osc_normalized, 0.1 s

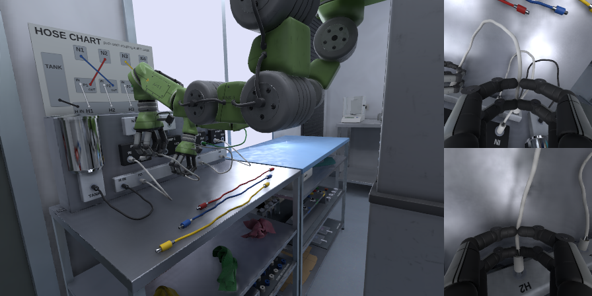R 625 -17 882, 3 33 -94, 2 94 33, 0, tips 18 -8 131, 18 7 131, -18 9 130, -18 -9 131. L 540 164 1013, 0 0 -100, -34 94 0, 1, tips 19 9 131, 18 -8 131, -18 -6 129, -18 6 128. Base. Camera -104 571 1163, 63 -75 -18, -77 -64 -5

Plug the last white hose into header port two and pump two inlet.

[0.003, 0.000, -0.002, 0.000, 0.000, 0.000, 1.00, 0.000, 0.000, 0.000, 0.000, 0.000, 0.000, 0.000, 0.000, 0.000, 0.000, 0.000, 0.000, 0.004, 0.000, -0.002, 0.000, 0.000, 0.000, 0.99, 0.000, 0.000, 0.000, 0.000, 0.000, 0.000, 0.000, 0.000, 0.000, 0.000, 0.000, 0.000, 0.000, 0.000, 0.000]
